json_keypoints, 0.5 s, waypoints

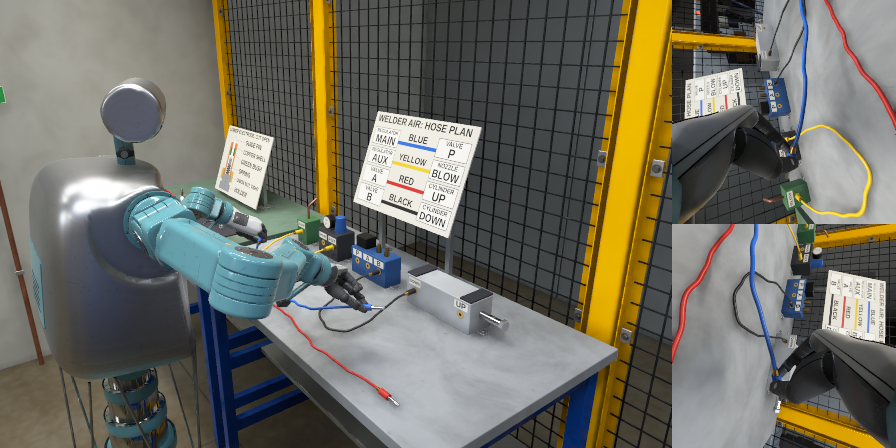R 438 -361 972, 51 -49 -71, 70 72 0, 2, tips 15 35 124, 16 59 125, 7 45 62. L 437 139 972, 54 46 -71, -66 76 -1, 2, tips 15 -35 124, 16 -59 125, 7 -45 63. Base. Camera -193 -1190 1534, 53 78 -34, 82 -57 -2
{"right": {"points": [376.9, -302.6, 1057.3, 430.3, -369.3, 972.4, 445.6, -353.6, 972.5], "thumb": [15.4, 35.2, 124.1], "index": [15.9, 59.4, 125.2], "middle": [6.7, 44.9, 62.0]}, "left": {"points": [372.2, 83.7, 1056.7, 429.6, 147.2, 971.9, 443.8, 130.8, 972.0], "thumb": [15.3, -35.4, 124.0], "index": [16.0, -59.1, 124.9], "middle": [6.8, -44.9, 62.8]}, "base": [0.0, 0.0, 0.000]}

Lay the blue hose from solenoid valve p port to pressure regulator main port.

{"right": {"points": [411.1, -221.2, 1048.7, 478.0, -274.2, 963.7, 488.5, -257.2, 963.8], "thumb": [16.0, 42.8, 121.9], "index": [16.6, 51.6, 122.9], "middle": [6.6, 45.0, 61.9]}, "left": {"points": [407.0, 105.7, 1046.5, 476.2, 156.0, 961.8, 486.0, 138.6, 961.9], "thumb": [15.3, -44.0, 121.5], "index": [17.1, -49.8, 122.0], "middle": [6.7, -44.9, 63.0]}}
